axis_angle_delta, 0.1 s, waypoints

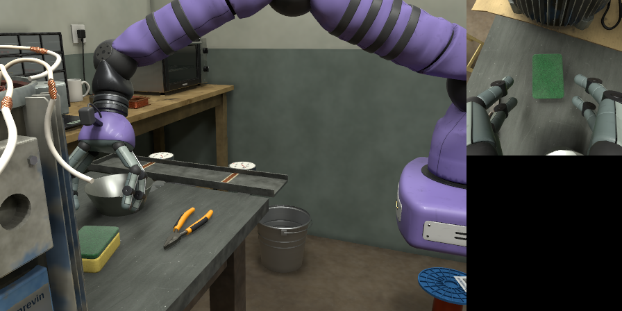R 622 354 81, -15 48 -87, 95 30 0, 88, tips 18 -52 147, 18 52 147, -18 52 147, -18 -51 147. Camera 162 848 348, 39 -88 -29, -92 -40 -1

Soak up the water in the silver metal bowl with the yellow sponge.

position: -0.1 0.0 0.1; rotation: 0.08 -0.70 0.71 0.7; gripper: 8.8; thumb: 0.0 0.0 0.0; index: 0.0 0.0 0.0; middle: 0.0 0.0 0.0; ring: 0.0 0.0 0.0
